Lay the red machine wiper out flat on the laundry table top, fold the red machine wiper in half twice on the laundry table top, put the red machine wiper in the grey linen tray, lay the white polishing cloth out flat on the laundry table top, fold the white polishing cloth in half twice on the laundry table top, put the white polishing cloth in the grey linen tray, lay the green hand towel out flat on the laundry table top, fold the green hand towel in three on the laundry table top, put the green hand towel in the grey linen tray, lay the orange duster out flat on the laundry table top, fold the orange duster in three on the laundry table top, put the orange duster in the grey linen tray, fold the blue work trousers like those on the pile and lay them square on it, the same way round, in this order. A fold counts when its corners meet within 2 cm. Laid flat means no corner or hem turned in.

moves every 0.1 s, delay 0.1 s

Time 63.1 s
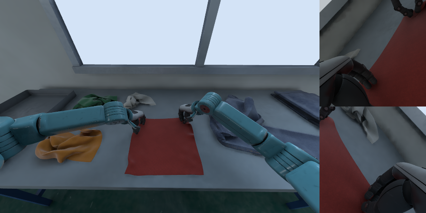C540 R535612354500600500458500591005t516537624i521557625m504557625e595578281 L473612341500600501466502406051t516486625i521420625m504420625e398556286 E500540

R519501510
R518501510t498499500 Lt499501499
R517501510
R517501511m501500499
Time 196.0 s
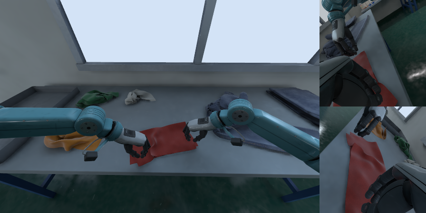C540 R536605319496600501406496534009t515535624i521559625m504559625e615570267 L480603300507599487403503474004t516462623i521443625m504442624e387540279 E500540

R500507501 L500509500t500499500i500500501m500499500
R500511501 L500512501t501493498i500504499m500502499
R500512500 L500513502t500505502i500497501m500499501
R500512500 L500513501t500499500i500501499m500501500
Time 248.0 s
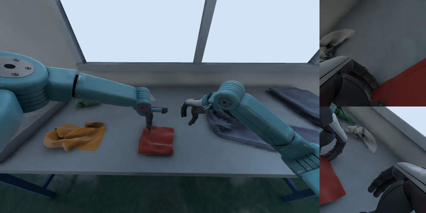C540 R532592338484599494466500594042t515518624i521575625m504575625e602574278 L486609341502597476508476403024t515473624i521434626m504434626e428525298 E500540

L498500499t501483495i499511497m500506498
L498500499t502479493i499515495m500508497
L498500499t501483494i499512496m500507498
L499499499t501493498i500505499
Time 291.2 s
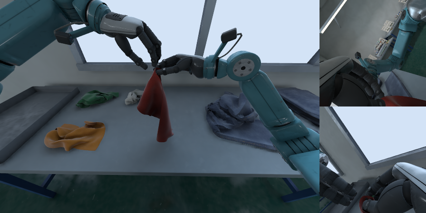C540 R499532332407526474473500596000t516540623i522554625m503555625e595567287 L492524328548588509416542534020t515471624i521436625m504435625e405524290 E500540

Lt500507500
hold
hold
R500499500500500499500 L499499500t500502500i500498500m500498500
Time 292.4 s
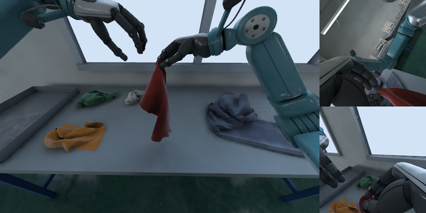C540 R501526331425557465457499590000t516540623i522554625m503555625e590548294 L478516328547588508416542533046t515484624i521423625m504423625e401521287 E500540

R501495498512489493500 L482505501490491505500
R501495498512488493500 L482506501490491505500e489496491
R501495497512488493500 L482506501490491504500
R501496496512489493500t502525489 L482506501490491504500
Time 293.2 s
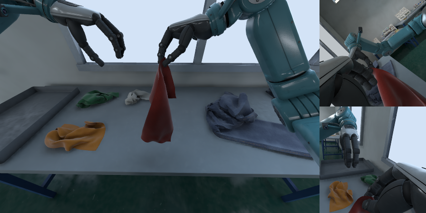C540 R503523329450581469430484570000t517540623i522554625m503555625e585540297 L463521328536593494407536500047t515484624i521423625m504423625e394521282 E500540

R500497496512489492500 L482506501490492505500
R500496496512489493500 L482506501490492504500
R501496496512489493500 L483506501491491505500
R501496495512489493500 L482506501491491505500
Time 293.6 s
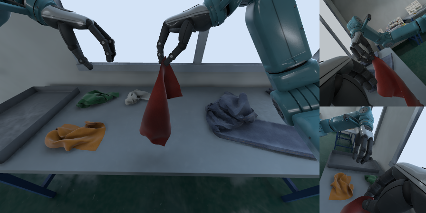C540 R504522327465591478417481552000t517540623i522554625m503555625e581534298 L454523328531594483406528482047t515484624i521423625m504423625e391520279 E500540

R501497495512488493500e496494500 L483505501490491505500e496495494
R501497495511488493500e495489501 L484505502490491504500
R501498497509487496500 L490508504489491501500
R500498497508486499500 L497511506489490497500
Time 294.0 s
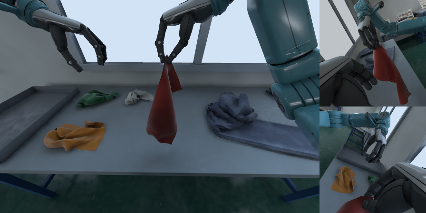C540 R505520326476596488408482536000t517540623i522554625m503555625e579531298 L448525328528593474407519468047t515484624i521423625m504423625e389519277 E500540

R500499498507485501500 L502512508488489496500
R500499498507484501500 L502512508488489496500
R500500498507484500500 L502513508489490495500
R500500498506484500500 L502513508489490495500
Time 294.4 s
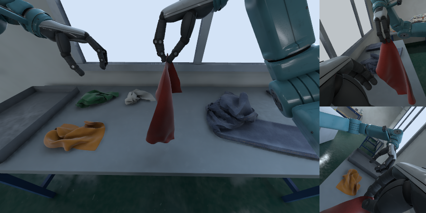C540 R505519325479598495403479509000t518540623i522554625m503555625e576530299 L448530331538585463415516449047t515484624i521423625m504423625e388523277 E500540

R499500498506485500500 L502514507489490495500
R500500498507485501500 L502513507489489495500
R500500497507484501500 L502513507488489495500
R500500497507484500500i498483492 L502513507488489495500
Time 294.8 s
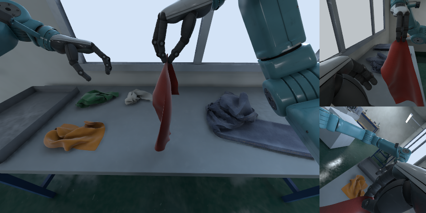C540 R505519324479598499403479488000t518541623i522554625m503555625e573530299 L449534333548576457424513437047t515484624i521423625m504423625e386526277 E500540

R500500498507485500500e496493499 L502514508489490496500
R500500498507485500500e499490498 L502513507489490496500
R500499498507485501500i496484493e500488498 L502513507489489495500
R500500498506485501500m501490496e499489498 L502513507489490495500
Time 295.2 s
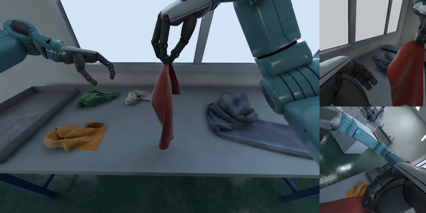C540 R505520323478597505410481462000t519541623i524554625m503554625e571527299 L451540337561563453436504423047t515484624i521423625m504423625e384531276 E500540

R500499499504491500500 L501508505493494497500e498509499
Ri498483492
Rt501524489
hold
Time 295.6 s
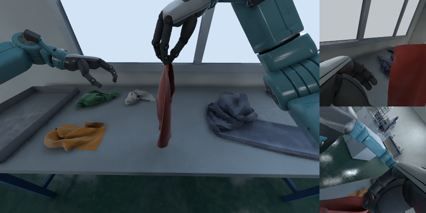C540 R505520323476597507415483451000t518542623i521554625m503552624e571525299 L452543338567557453442500418047t515484624i521423625m504423625e384533276 E500540

R500500500
hold
Rt501524488
hold
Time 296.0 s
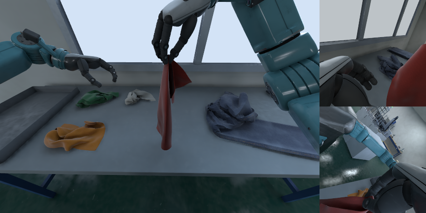C540 R505520323477597507414483451000t518542623i520554625m503551624e571525299 L452543338567557453442500418047t515484624i521423625m504423625e384533276 E500540

hold
hold
R500500500500499500500
hold
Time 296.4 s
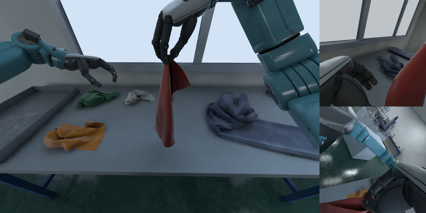C540 R505520323477597507414483451000t518542623i520554625m503551624e571525299 L452543338567557453442500418047t515484624i521423625m504423625e384533276 E500540

hold
hold
hold
hold
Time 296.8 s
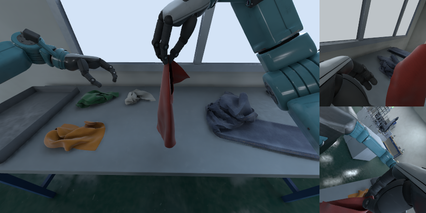C540 R505520323477597507415483451000t518542623i520554625m503551624e571525299 L452543338567557453442500418047t515484624i521423625m504423625e384533276 E500540

hold
hold
hold
hold
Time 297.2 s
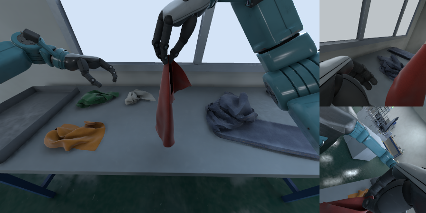C540 R505520323477597507415483451000t518542623i520554625m503551624e571525299 L452543338567557453442500418047t515484624i521423625m504423625e384533276 E500540

hold
hold
hold
hold
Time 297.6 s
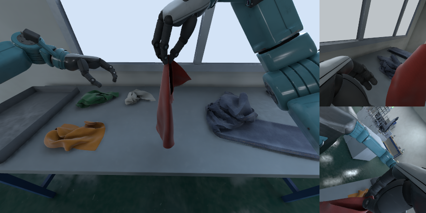C540 R505520323477597507415483451000t518542623i520554625m503551624e571525299 L452543338567557453442500418047t515484624i521423625m504423625e384533276 E500540

hold
hold
hold
hold
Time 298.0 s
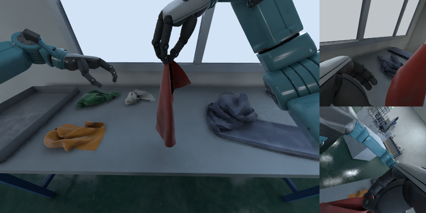C540 R505520323477597507415483451000t518542623i520554625m503551624e571525299 L452543338567557453442500418047t515484624i521423625m504423625e384533276 E500540

hold
hold
hold
hold
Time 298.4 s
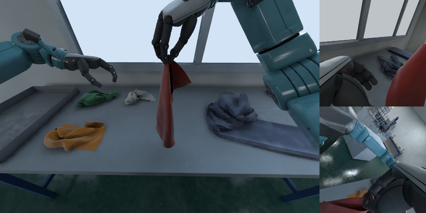C540 R505520323477597507415483451000t518542623i520554625m503551624e571525299 L452543338567557453442500418047t515484624i521423625m504423625e384533276 E500540

hold
hold
hold
hold
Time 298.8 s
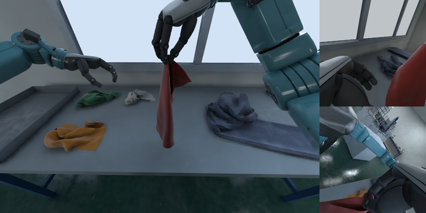C540 R505520323477597507415483451000t518542623i520554625m503551624e571525299 L452543338567557453442500418047t515484624i521423625m504423625e384533276 E500540

hold
hold
hold
hold
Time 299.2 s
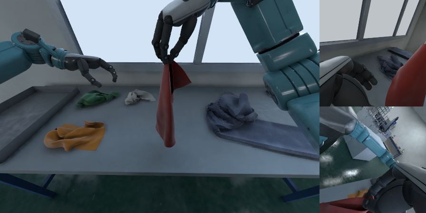C540 R505520323477597507415483451000t518542623i520554625m503551624e571525299 L452543338567557453442500418047t515484624i521423625m504423625e384533276 E500540

hold
hold
hold
hold
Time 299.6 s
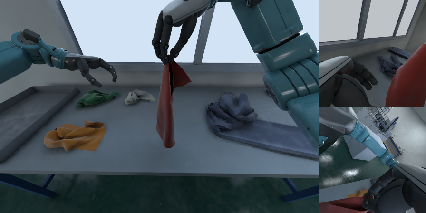C540 R505520323477597507415483451000t518542623i520554625m503551624e571525299 L452543338567557453442500418047t515484624i521423625m504423625e384533276 E500540

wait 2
B498500500
B487500500
L500500499 B472500499
B461500498
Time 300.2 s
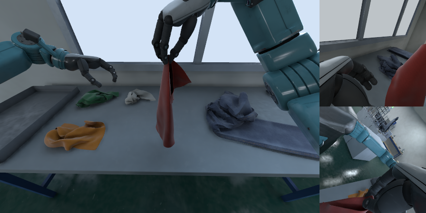C540 R505520323477597506415483451000t518542623i520554625m503551624e571525295 L452543338567557452442500418047t515484624i521423625m504423625e384533272 E500540

B459500498
B467500499
B484500500
hold
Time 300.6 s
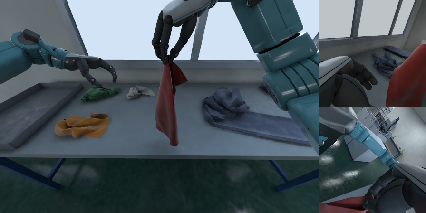C540 R505519323477597507415483450000t518542623i520554625m503551624e571525299 L452543338567557453442500418047t515484624i521423625m504423625e384533276 E500540

hold
hold
hold
hold
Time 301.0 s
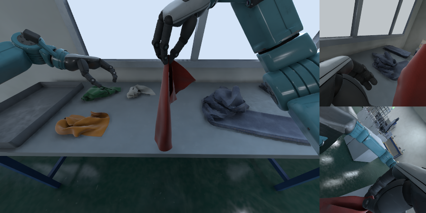C540 R505520323477597507415483451000t518542623i520554625m503551624e571525299 L452543338567557453442500418047t515484624i521423625m504423625e384533275 E500540

hold
hold
hold
hold
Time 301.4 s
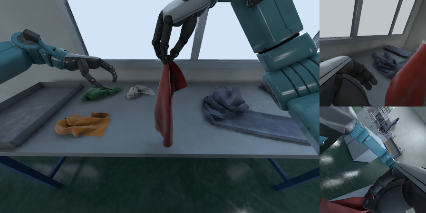C540 R505520323477597507415483451000t518542623i520554625m503551624e571525299 L452543338567557453442500418047t515484624i521423625m504423625e384533275 E500540

hold
hold
hold
hold
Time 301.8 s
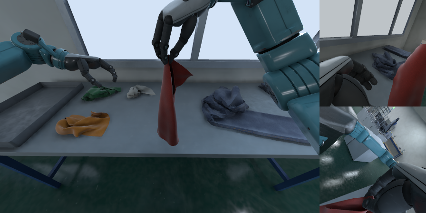C540 R505520323477597507415483451000t518542623i520554625m503551624e571525299 L452543338567557453442500418047t515484624i521423625m504423625e384533275 E500540

hold
hold
hold
hold
